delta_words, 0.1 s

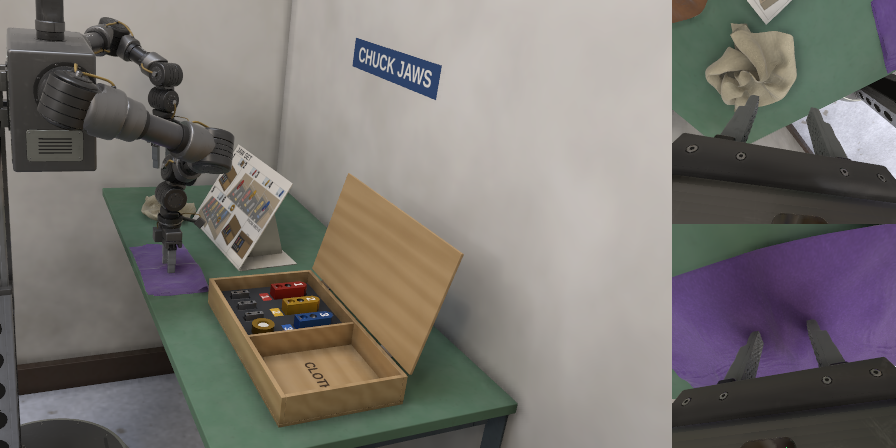R -385 867 1815, 0 100 0, 43 0 -90, 55. L -494 676 2181, 1 100 1, -35 2 -94, 60. Base. Camera 880, 4 35 93, 99 -12 0

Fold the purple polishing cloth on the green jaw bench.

R down 2 near 1 close 3 L right 0 B500500500
